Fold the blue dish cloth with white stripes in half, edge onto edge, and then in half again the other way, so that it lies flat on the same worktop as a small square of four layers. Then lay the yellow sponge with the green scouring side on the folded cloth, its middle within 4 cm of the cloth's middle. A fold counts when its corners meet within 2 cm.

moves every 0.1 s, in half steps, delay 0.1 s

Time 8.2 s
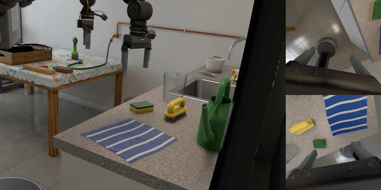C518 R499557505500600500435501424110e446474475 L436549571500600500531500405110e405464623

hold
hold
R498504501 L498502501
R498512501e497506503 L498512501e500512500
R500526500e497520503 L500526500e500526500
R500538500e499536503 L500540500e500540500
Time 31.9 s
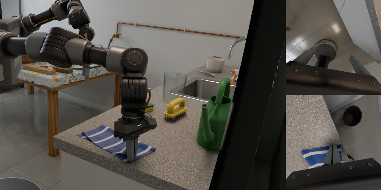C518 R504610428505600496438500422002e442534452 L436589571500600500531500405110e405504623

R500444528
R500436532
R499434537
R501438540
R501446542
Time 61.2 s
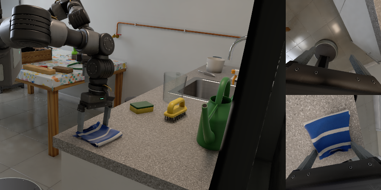C518 R467606468494599492439490422109e427519436 L436589571500600500531500405110e405504623

R499466503499508498500
R500466504498518494500
R499482503497530493460
R496492501496536491460
R498496501496536489460
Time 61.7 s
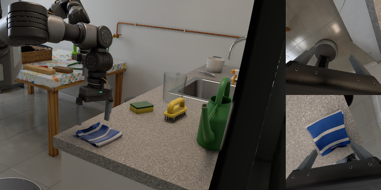C518 R466601469497600491427492432102e426517435 L436589571500600500531500405110e405504623

R496498501496536489460e494496496
R496498501498538490460
R497498503498538490464e493486498
R497498503499536487500
R496500501499536487500e493490498
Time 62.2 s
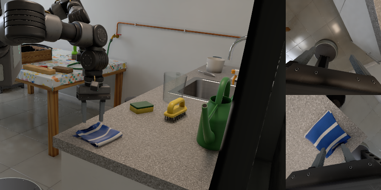C518 R466600469503599489408499460043e424517434 L436589571500600500531500405110e405504623

R496502500500538489500
R498500501500538489500
R496500501500538489500
R496500501501536487500
R496502501501536487500
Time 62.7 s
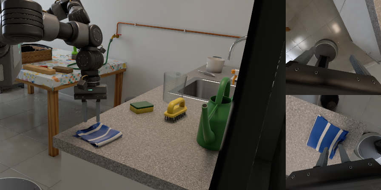C518 R465600469510599487401509493033e423516433 L436589571500600500531500405110e405504623

R496502501502536489500
R496500501502536489500
R497500503503538486500
R497500503503538486500e497496499
R496500501504536488500
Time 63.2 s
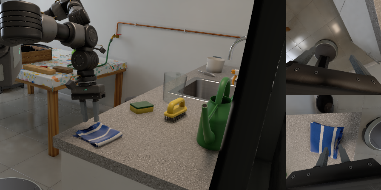C518 R464601470516597484405520526033e422517432 L436589571500600500531500405110e405504623

R496500501504536488500
R496500501506534487500
R496502501506532487500
R496500501505526490500
R496500501502520493500
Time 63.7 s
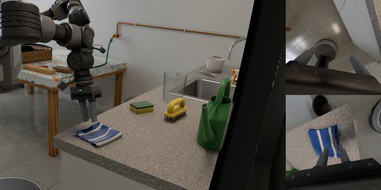C518 R463601470522596483420528554033e422517431 L436589571500600500531500405110e405504623

hold
hold
R500500500
R500500500502500499500
hold
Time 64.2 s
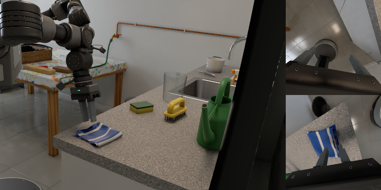C518 R463601470523595481425530558033e422517432 L436589571500600500531500405110e405504623

hold
R498510501505500507500
R496520501509500512500
R496526501510500515500
R496528501510500515500
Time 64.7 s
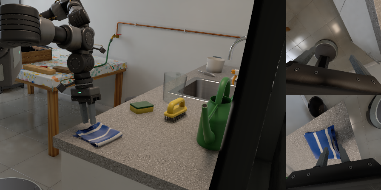C518 R463604470518597486423523560033e422519431 L436589571500600500531500405110e405504623

R496528501509500512500
R496524501e501508497
hold
hold
R500500500
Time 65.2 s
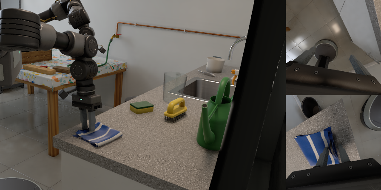C518 R462609470512599491422515561033e422522430 L436589571500600500531500405110e405504623

R500500500500500500468
hold
hold
hold
hold
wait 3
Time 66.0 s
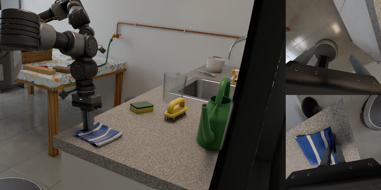C518 R462609470512599491422515561010e422522430 L436589571500600500531500405110e405504623

hold
hold
hold
hold
R500486496
R499472492
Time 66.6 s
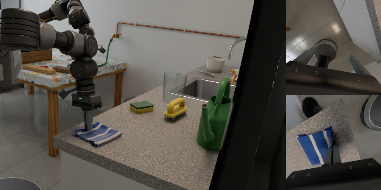C518 R462609470512599490422515561003e422522430 L436589571500600500531500405110e405504623

R495480491
R493500494
R495516498
R496522500
R498516501
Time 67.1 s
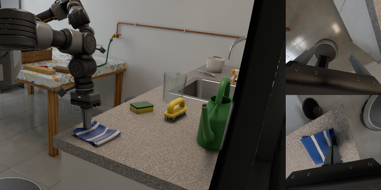C518 R461607469512599490422515561002e420522428 L436589571500600500531500405110e405504623

hold
hold
hold
hold
R498502501500500500516
R494500502
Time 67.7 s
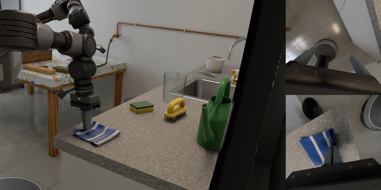C518 R461608469512599491422515561002e421523428 L436589571500600500531500405110e405504623

hold
R497498503501500502500
R494496507505500507500
R488496509509500512500
R485498512511500513500
